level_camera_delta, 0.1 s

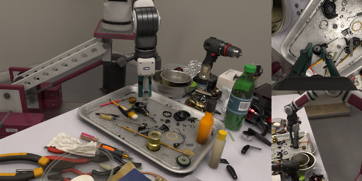R 59 369 687, 9 99 9, 5 8 -100, 27. Camera 434, 3 46 89, 100 -7 0

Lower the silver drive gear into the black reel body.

R497507500503500491500
